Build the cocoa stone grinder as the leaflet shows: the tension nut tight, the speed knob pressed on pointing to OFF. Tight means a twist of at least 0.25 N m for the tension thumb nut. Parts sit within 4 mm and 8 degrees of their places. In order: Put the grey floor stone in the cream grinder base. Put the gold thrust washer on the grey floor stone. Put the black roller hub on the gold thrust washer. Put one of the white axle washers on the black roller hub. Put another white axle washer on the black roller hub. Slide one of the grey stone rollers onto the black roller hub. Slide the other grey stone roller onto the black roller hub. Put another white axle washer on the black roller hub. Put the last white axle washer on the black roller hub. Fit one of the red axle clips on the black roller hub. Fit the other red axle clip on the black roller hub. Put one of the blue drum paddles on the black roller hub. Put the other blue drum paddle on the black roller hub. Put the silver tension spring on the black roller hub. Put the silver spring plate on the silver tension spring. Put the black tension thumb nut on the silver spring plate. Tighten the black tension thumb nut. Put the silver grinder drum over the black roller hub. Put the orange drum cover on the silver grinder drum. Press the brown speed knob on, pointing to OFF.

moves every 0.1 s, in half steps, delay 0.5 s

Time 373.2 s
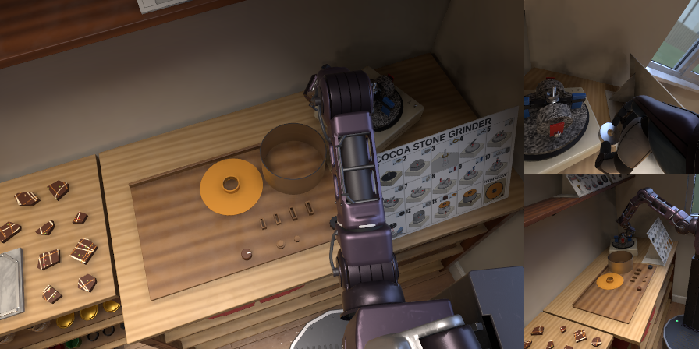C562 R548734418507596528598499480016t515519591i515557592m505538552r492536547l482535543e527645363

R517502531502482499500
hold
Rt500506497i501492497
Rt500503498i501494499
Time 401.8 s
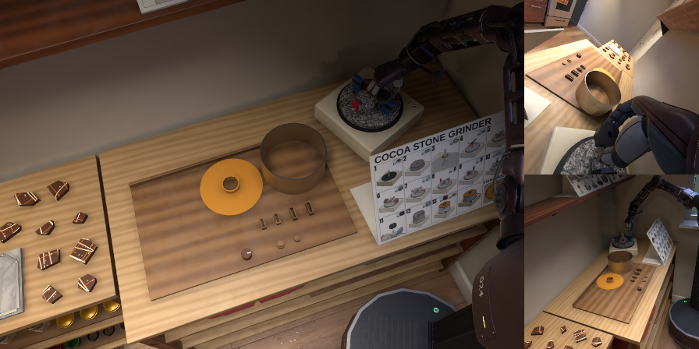C562 R568728429499600499401499484033t514515604i520560605m505560605r492536547l482535542e611640392

Rt499516497i500492499
hold
hold
hold
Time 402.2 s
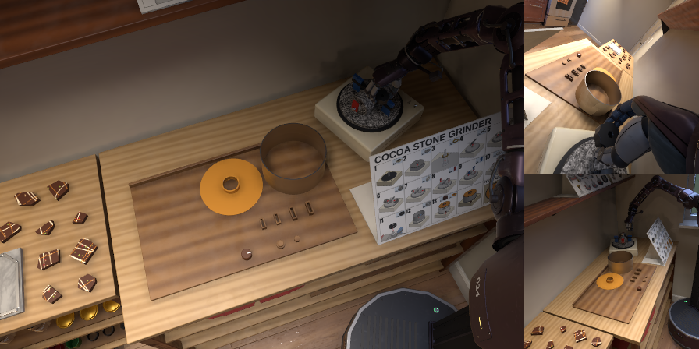C562 R567728429500600499401500484033t513515604i520560605m505560605r492536547l482535542e611640392

R500498512500510500500
R500498526500522500500
R501500538500532500500
R501500546500536500500t502516497
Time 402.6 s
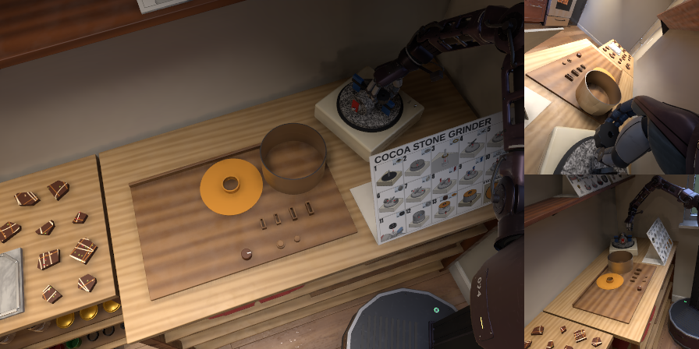C562 R567728429500600499401500484033t512515604i521560605m505560605r492536547l482535542e611640392

R499500548500540498500
R499500548500540498500
R499500548500540500500t502519496i498491498m499491497
R501500546502538500500t503521495i498490497m499490496
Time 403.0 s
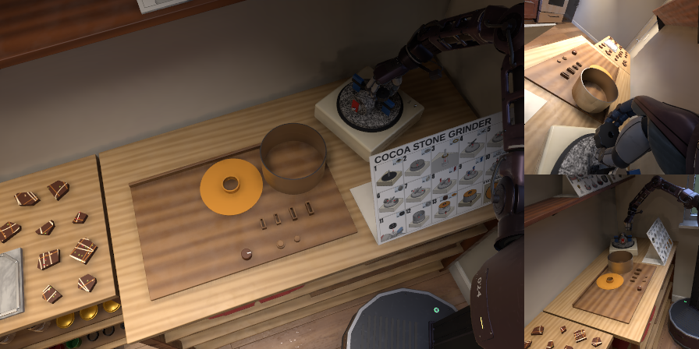C562 R567728432500600499400499491033t512515604i521560605m505560605r492536547l482535542e611640392

R501500540502532500500t502519496i498491498m499491497
R501498530502526500500t502516497i499492498m500492498
R498498516m500493498
R498498504500506500500
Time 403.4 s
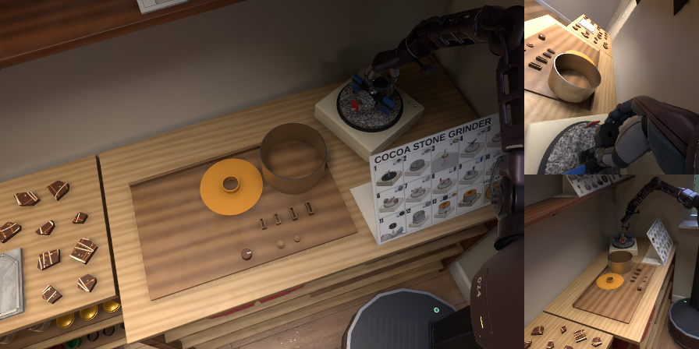C562 R567729442500600498402501518033t512515604i521560605m505560605r492536547l482535542e609642393

hold
hold
hold
hold
